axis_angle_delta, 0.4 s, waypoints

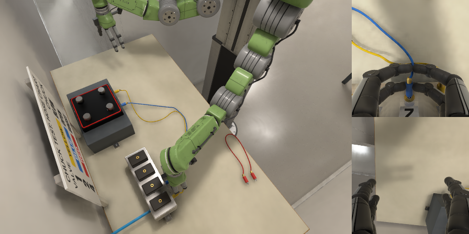R 377 -416 187, 0 0 -100, 0 100 0, 126, tips 18 -74 147, 18 74 147, -18 74 147, -18 -74 147. L 559 282 34, 0 -1 -100, 22 98 -1, 0, tips 19 10 131, 18 -4 131, -18 -14 131, -18 11 129. Base. Camera 700 440 895, -34 -38 -86, -76 65 1

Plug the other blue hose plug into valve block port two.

right position: 0.0 0.0 0.0
left position: 0.3 0.1 0.3; rotation: 0.32 -0.28 0.90 0.2; gripper: 0.0; thumb: 0.0 -0.6 -0.3; index: 0.0 0.7 -0.4; middle: 0.0 0.8 -0.4; ring: 0.0 -0.4 -0.3
base: 0.0 0.0 0.0
